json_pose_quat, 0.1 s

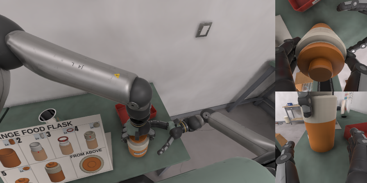R 330 -161 74, -5 99 -9, 100 5 0, 126, tips 0 -75 145, 23 74 147, 0 74 147, -23 74 147. L 325 -73 146, 1 0 -100, -33 -94 -1, 101, tips 0 60 145, 23 -54 147, 0 -59 147, -23 -54 147. Base. Camera 130 -22 659, 66 -17 -73, -25 -97 0
{"right": {"position": [0.330, -0.161, 0.074], "rotation": [0.487, -0.510, -0.535, -0.465], "gripper": 0.126, "thumb": [0.000, -0.075, 0.145], "index": [0.023, 0.074, 0.147], "middle": [0.000, 0.074, 0.147], "ring": [-0.023, 0.074, 0.147]}, "left": {"position": [0.325, -0.073, 0.146], "rotation": [0.002, -0.986, 0.169, -0.002], "gripper": 0.101, "thumb": [0.000, 0.060, 0.145], "index": [0.023, -0.054, 0.147], "middle": [0.000, -0.059, 0.147], "ring": [-0.023, -0.054, 0.147]}, "base": [0.000, 0.000, 0.000]}

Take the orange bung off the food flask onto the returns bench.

{"right": {"position": [0.331, -0.161, 0.074]}, "left": {"position": [0.325, -0.073, 0.143], "rotation": [0.001, -0.986, 0.170, -0.001], "ring": [-0.023, -0.055, 0.147]}}
